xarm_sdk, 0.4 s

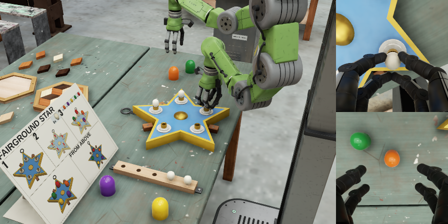R 560 -389 175, 0 0 -100, 0 100 0, 82, tips 18 -49 147, 18 49 147, -18 49 147, -18 -49 147. L 308 -89 85, 0 0 -100, -54 -84 0, 15, tips 21 16 146, 18 -15 145, -18 -6 145, -18 5 145. Base. Camera 29 1187 941, 28 -77 -57, -94 -34 0
right.set_servo_cartesian([560.0, -388.8, 174.6, 179.8, -0.2, 180.0])
right.set_gripper_position(550)
right.move_thumb(18.4, -49.0, 146.6)
right.move_index(18.4, 48.6, 146.8)
right.move_middle(-18.4, 48.6, 146.8)
right.move_ring(-18.4, -48.7, 146.8)
left.set_servo_cartesian([307.8, -88.9, 85.1, -179.8, -0.1, -32.8])
left.set_gripper_position(103)
left.move_thumb(20.7, 15.9, 146.0)
left.move_index(18.4, -15.4, 145.3)
left.move_middle(-18.4, -5.5, 144.8)
left.move_ring(-18.4, 5.2, 144.8)
base.move(0.0, 0.0, 0.0)

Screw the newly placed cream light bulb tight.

right.set_servo_cartesian([559.3, -388.0, 175.5, 180.0, -0.1, 180.0])
right.set_gripper_position(552)
right.move_thumb(18.4, -49.2, 146.6)
right.move_index(18.4, 49.0, 146.8)
right.move_middle(-18.4, 49.0, 146.8)
right.move_ring(-18.4, -49.0, 146.8)
left.set_servo_cartesian([304.7, -86.9, 83.8, -179.9, 0.4, -33.3])
left.set_gripper_position(0)
left.move_thumb(17.8, 3.8, 141.0)
left.move_index(21.4, 0.8, 139.6)
left.move_middle(-18.4, 10.9, 136.0)
left.move_ring(-18.4, -11.2, 136.0)
base.move(-0.2, 0.1, 0.0)
